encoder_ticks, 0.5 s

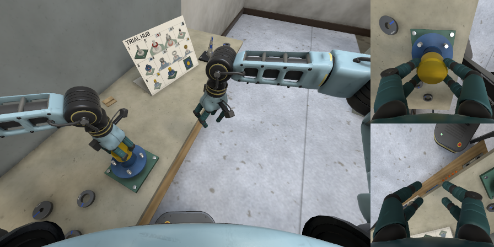R joints 99 33 -103 102 -85 81 133, 454 -96 181, 0 0 -100, -43 90 0, 38, tips 19 -27 131, 19 27 131, -19 28 131, -19 -27 132. L joints 108 67 -118 135 -93 77 -49, 344 216 157, 0 0 -100, -45 -89 0, 41, tips 19 28 130, 19 -29 131, -19 -29 131, -19 29 131. Torso joints 781. Base. Camera 126 0 620, 57 -1 -82, -2 -100 0
3171,2428,877,3214,1087,2965,3556,38,19,-27,131,19,27,131,-19,28,131,-19,-27,132,3277,2806,708,3588,985,2925,1486,41,19,28,130,19,-29,131,-19,-29,131,-19,29,131,781,0,0,2048

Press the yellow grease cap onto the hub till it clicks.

3171,2428,877,3214,1087,2965,3556,38,19,-27,131,19,28,131,-19,28,131,-19,-27,132,3257,2801,696,3583,960,2907,1491,26,18,6,124,21,6,116,-17,6,116,-17,-5,117,781,0,0,2048
